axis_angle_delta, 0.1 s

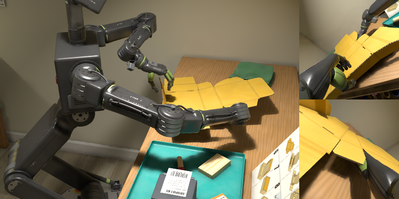R 595 -175 814, 4 20 -98, 22 95 21, 29, tips 55 104 74, 27 143 97, 4 153 102, -18 145 97, -40 124 84. L 358 2 937, 23 -5 -97, -95 22 -24, 39, tips 15 -20 124, 21 -74 125, 4 -74 125, -13 -75 121, -28 -76 109. Base. Camera 67 -1422 1732, 14 85 -50, 98 -17 -2

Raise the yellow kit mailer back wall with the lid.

right position: 0.0 0.0 0.1; rotation: -0.45 -0.69 0.56 0.2; gripper: 3.0; thumb: 0.0 0.0 0.0; index: 0.0 0.0 0.1; middle: 0.0 0.0 0.0; ring: 0.0 0.0 0.0; little: 0.0 0.1 -0.1
left position: -0.1 0.2 1.0; rotation: 0.20 0.00 -0.98 2.1; gripper: 4.9; thumb: 0.0 0.6 0.0; index: 0.0 -0.5 0.0; middle: 0.0 -0.5 0.0; ring: 0.0 -0.5 0.0; little: 0.0 -0.5 0.0
base: 0.0 0.0 0.0
